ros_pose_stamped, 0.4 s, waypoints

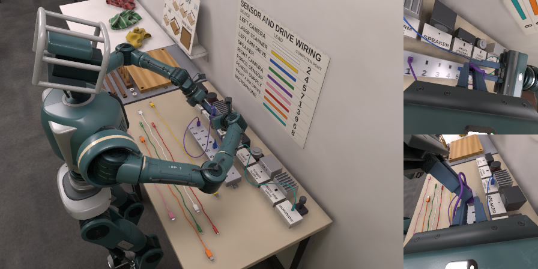R 546 40 185, -1 87 -50, 100 0 -1, 16. L 540 60 204, 49 -43 -76, 0 -87 50, 10. Base. Camera -12 -936 1167, 33 64 -70, 89 -46 0
right_pose: {position: {x: 0.5464, y: 0.0402, z: 0.1851}, orientation: {x: -0.614, y: -0.611, z: -0.349, w: 0.358}}
right_gripper: {position: 0.0160}
left_pose: {position: {x: 0.5403, y: 0.0597, z: 0.2040}, orientation: {x: 0.935, y: 0.067, z: 0.246, w: 0.249}}
left_gripper: {position: 0.0096}
base: {forward: 0.0000, left: 0.0000, turn_left: 0.000}

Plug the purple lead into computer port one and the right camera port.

right_pose: {position: {x: 0.5464, y: 0.0400, z: 0.1850}, orientation: {x: -0.611, y: -0.614, z: -0.348, w: 0.360}}
right_gripper: {position: 0.0310}
left_pose: {position: {x: 0.5402, y: 0.0596, z: 0.2039}, orientation: {x: 0.935, y: 0.067, z: 0.246, w: 0.248}}
left_gripper: {position: 0.0000}
